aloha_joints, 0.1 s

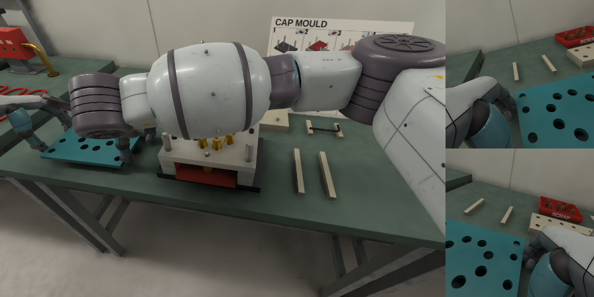R joints 127 7 -93 110 -130 89 -57, 641 268 35, 5 30 -95, 98 -21 -2, 79, tips 9 11 152, 25 115 154, 8 106 155. L joints 70 94 -39 111 92 -44 27, 661 496 39, 0 -31 -95, -100 -4 2, 79, tips 10 -12 152, 25 -117 153, 8 -106 154. Torso joints 280. Base. Camera 260 5 412, 71 4 -70, 6 -100 0
[1.215, 1.634, -0.673, 1.942, 1.614, -0.776, 0.468, 0.66, 0.010, -0.012, 0.152, 0.025, -0.117, 0.153, 0.008, -0.106, 0.154, 2.210, 0.117, -1.632, 1.919, -2.273, 1.559, -0.989, 0.67, 0.009, 0.011, 0.152, 0.025, 0.115, 0.154, 0.008, 0.106, 0.155, 0.280, 0.000, 0.000, 0.000]

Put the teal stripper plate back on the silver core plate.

[1.224, 1.624, -0.666, 1.932, 1.711, -0.785, 0.395, 0.66, 0.021, -0.010, 0.154, 0.034, -0.111, 0.155, 0.009, -0.106, 0.154, 2.206, 0.125, -1.617, 1.930, -2.295, 1.515, -0.992, 0.65, 0.022, 0.010, 0.154, 0.034, 0.112, 0.155, 0.009, 0.105, 0.155, 0.280, 0.000, 0.000, 0.000]
